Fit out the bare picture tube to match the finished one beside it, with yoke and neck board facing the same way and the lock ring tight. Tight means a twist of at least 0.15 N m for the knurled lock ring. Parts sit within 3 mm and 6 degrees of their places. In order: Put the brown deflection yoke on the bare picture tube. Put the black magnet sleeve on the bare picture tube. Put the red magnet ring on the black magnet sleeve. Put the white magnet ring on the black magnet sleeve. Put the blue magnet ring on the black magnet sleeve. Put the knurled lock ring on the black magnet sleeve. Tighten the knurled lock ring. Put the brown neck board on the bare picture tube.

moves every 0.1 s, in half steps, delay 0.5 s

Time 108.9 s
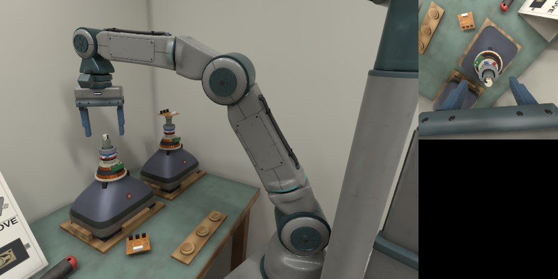C519 R429549406501600501402501479075e510510379

R534494458500496500500
R547498442500496500500
R558514429500496500500
R561534427500496500500
R556558433500496500500
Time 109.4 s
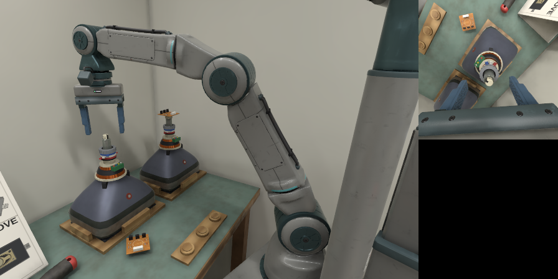C519 R430548404501600501402501478075e510510379

R545576443498496501500
R540590452
R538594456500496500500
R534596461
R528598467500496500500
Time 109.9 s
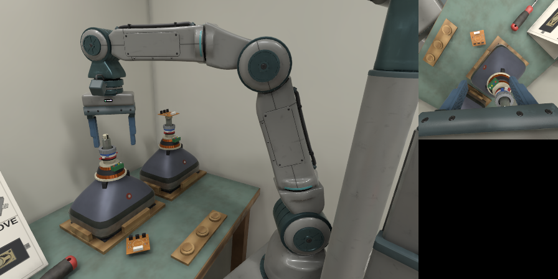C519 R443553389501600501403501475075e526502373

R521602475499496498500
R516604481499496498500
R509598489500496500500
R504588495e467506492
R502572499
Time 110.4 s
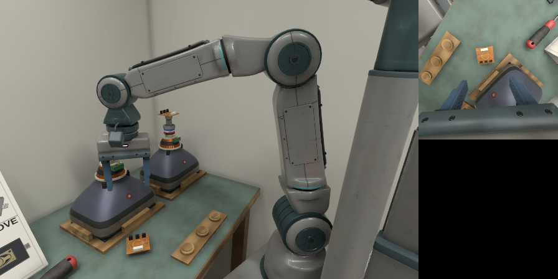C519 R453576377500600501404501472075e537499371

R500558500
R500538500
R500524500
R500512500
hold
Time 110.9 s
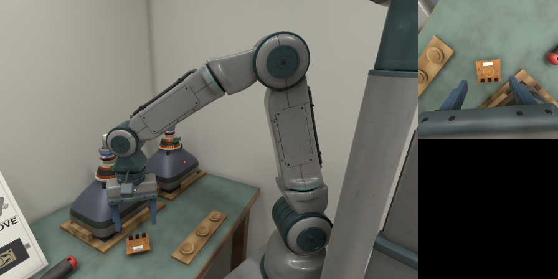C519 R456601373501600501405501469075e531501370

hold
hold
R500506500500498500500
R500516500500498500495
R498526501
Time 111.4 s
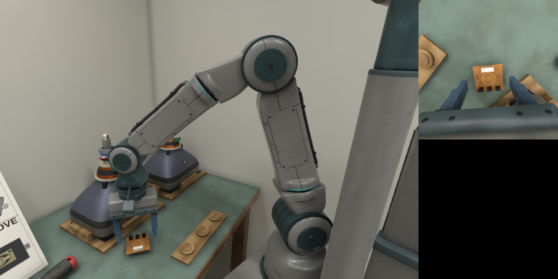C519 R455609373501600501405501469075e526502369

R497530500
R498524501
R498516501
hold
R500502500500500500497
hold
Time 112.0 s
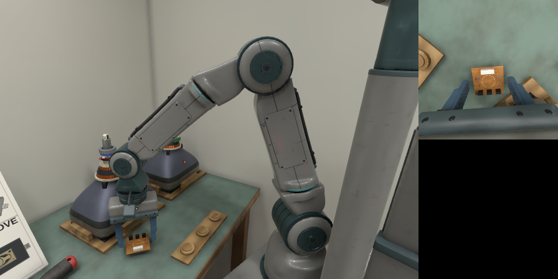C519 R455613373501600501405501468070e524503369

R500500500500500500460
R500500500500500500460
R500500500500500500490
R500500500500500500490
R500500500500500500490
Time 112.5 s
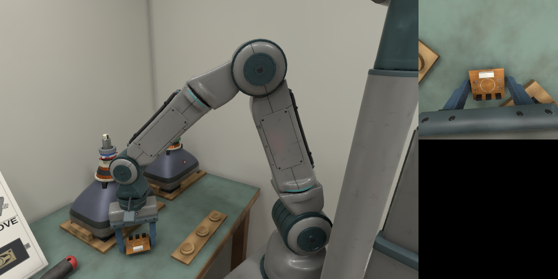C519 R455616373501600501405501468067e522504369

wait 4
R500492500
R500484500
R502468499
R500456500
R500438503500496500500
R498426504500490500500
R495412506500484500500
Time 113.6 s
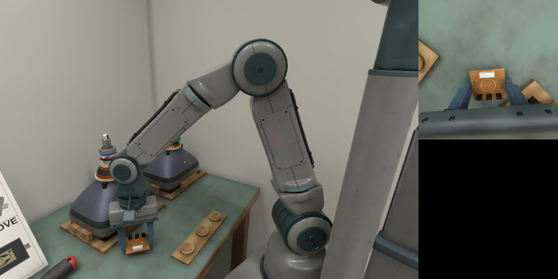C519 R455615373501600501405501468057e522504369

R491406511500480500500
R485406520499478498500
R479406525499478498500
R474410529500478500500
R472410533500478500500
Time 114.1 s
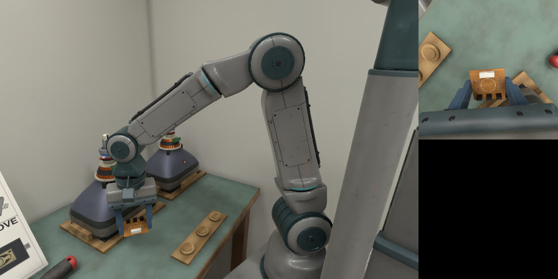C519 R455600374500600501407501464057e529501370

R471412535500478500500
R471412538500478500500
R471412538500478500500
R471412538500478500500
R466418542500478500500
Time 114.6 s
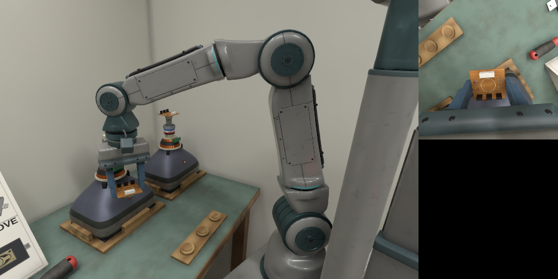C519 R450576380500600501416501446057e534500371

R460426548500478500500
R457444553500478500500
R455464554500478500500
R460482551500478500500
R464496543502480499500
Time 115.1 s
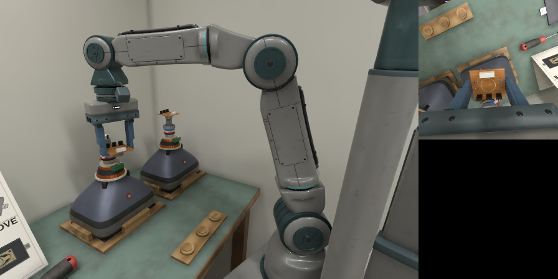C519 R443553390500600501428501431057e528501373

R475504530501482502500
R484506519501484502500
R494510509
R497516502
R500516500
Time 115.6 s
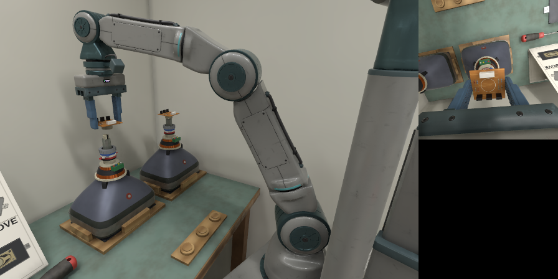C519 R433542403500600501443501418057e513508379

R503512500e503498490
R500508500
hold
hold
hold
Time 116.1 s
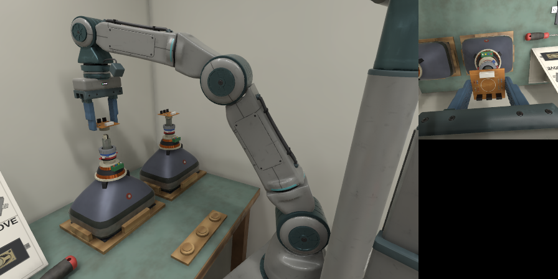C519 R430544407500600501451501413057e509510382

R501502502
R502506503
R501508502
R500506500
R500506500
R500508500
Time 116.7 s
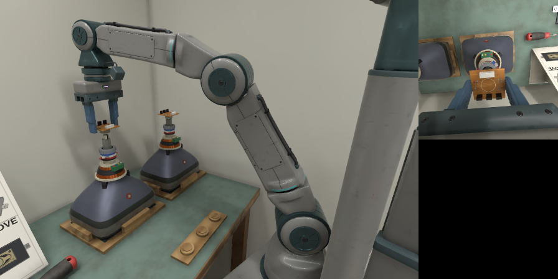C519 R430546407500600501450501413057e509510380

R500508500
R500506500
hold
hold
R500506500
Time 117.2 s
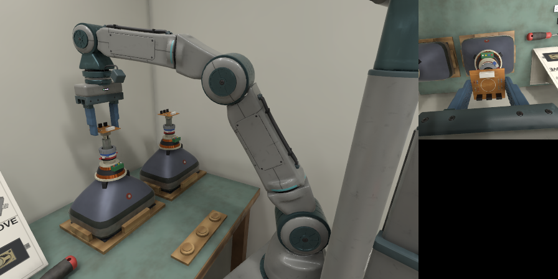C519 R430548407500600501450501413057e510510380

R500508500
R500510500
R500510500
R500512500
R500514500
R500514500
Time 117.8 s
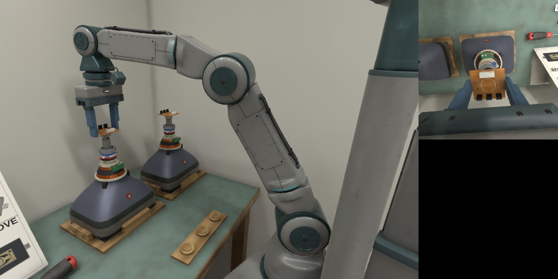C519 R430549407499600501450501413057e510510380

R500514500
R500514500
hold
hold
hold
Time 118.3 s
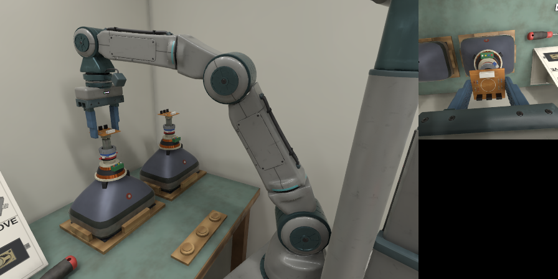C519 R430550407499600502450501413057e510510380

R501512502
hold
R501514502
hold
R501516502
hold
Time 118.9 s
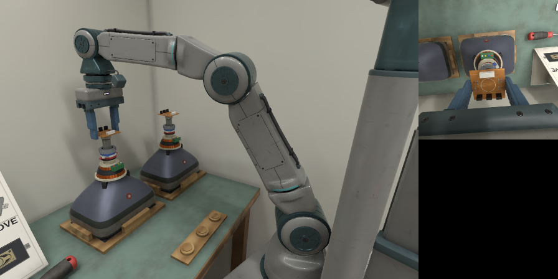C519 R430550407499600501450501413057e510510380

hold
R500510500
R500506500
R500502500
R500498500
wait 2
R500498500500500500523
hold
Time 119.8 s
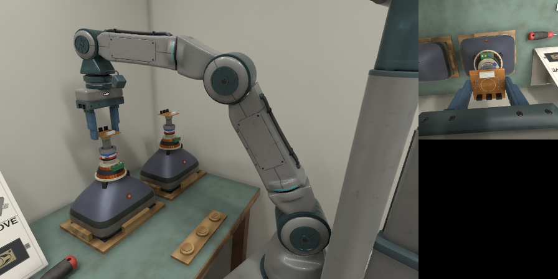C519 R430550407499600502450501413057e510510380

hold
hold
R501498502500500500510
R503490500
R503478500500500500510
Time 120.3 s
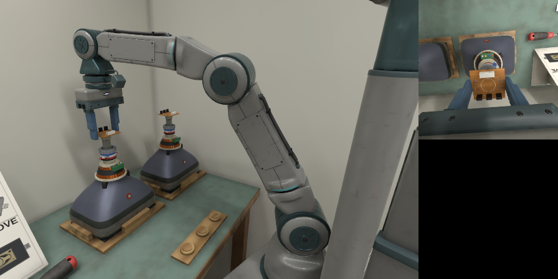C519 R430550407500600501450501413062e510510380

R502458499
R504442499500500500510
R526432491
R553432485
R579446476
